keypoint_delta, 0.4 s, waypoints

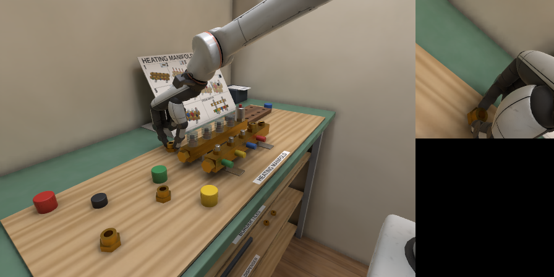R -114 284 617, 0 100 0, -85 0 53, 5, tips 21 47 176, 23 87 177, 9 62 101, -14 57 89, -30 56 81. Base. Camera 321, -1 41 91, 100 2 0

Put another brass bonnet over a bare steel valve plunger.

R511447497496501503505501498t502517495i502484495m500500493r500501493l500502494 B500500500
